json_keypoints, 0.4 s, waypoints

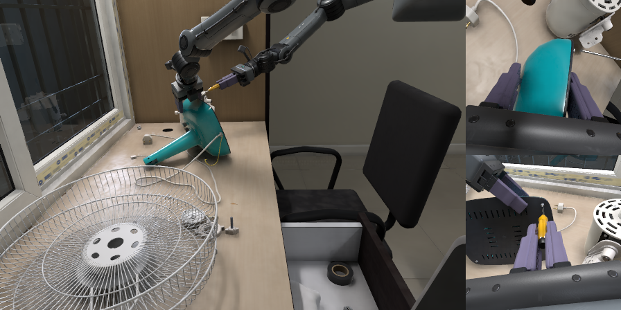R 651 168 210, 52 79 -32, 84 -53 7, 12. L 691 326 166, 42 -49 -76, -48 -83 27, 60. Base. Camera -49 1216 461, 49 -78 -40, -85 -52 -3
{"right": {"points": [588.1, 73.8, 249.1, 637.2, 177.0, 209.1, 664.4, 159.9, 211.3]}, "left": {"points": [640.2, 385.5, 256.9, 671.5, 292.6, 176.8, 710.3, 359.6, 154.8]}, "base": [0.0, 0.0, 0.000]}

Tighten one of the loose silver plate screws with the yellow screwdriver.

{"right": {"points": [586.1, 73.1, 248.1, 640.5, 171.9, 206.0, 657.4, 163.4, 212.4]}, "left": {"points": [637.7, 383.1, 249.8, 675.2, 303.4, 165.5, 696.5, 339.5, 152.2]}}
